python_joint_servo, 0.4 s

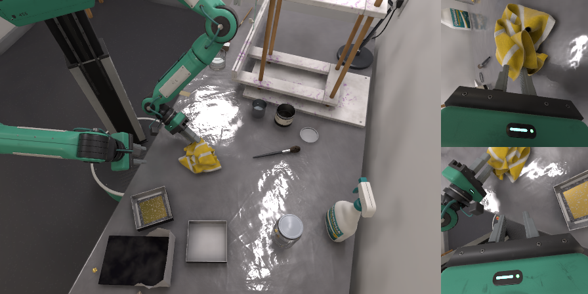R joints 43 16 -71 83 -110 69 -10, 504 70 137, -18 47 -86, 87 -34 -36, 34. L joints 51 32 -123 97 -2 -93 53, 467 271 38, 68 46 -56, -47 -31 -83, 23. Torso joints 932. Camera 1034 119 948, -47 21 -86, 43 90 -1
right.servo_j([0.753, 0.276, -1.234, 1.444, -1.921, 1.200, -0.172])
right.gripper.move(0.034)
left.servo_j([0.893, 0.562, -2.146, 1.688, -0.036, -1.618, 0.927])
left.gripper.move(0.023)
torso.move(0.932)

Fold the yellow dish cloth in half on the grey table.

right.servo_j([0.753, 0.276, -1.234, 1.443, -1.919, 1.200, -0.173])
left.servo_j([0.895, 0.565, -2.150, 1.691, -0.041, -1.612, 0.924])
left.gripper.move(0.013)
